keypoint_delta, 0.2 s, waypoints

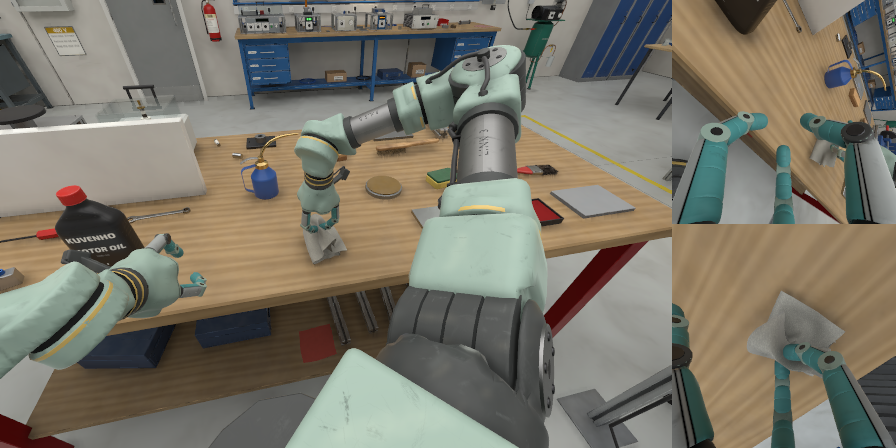R -44 470 538, -6 98 17, 35 18 -92, 68, tips 0 -109 131, 9 3 145, -8 2 145. L -275 390 327, -10 64 76, -9 -77 64, 43, tips 0 30 146, 25 -15 147, -25 -15 146. Camera 533, 0 65 76, 100 0 0

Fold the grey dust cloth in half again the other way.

R516514509495502483497498513t500500500i494498497m506500498 L500501500500497503501503498t500502500i500500500m501499500
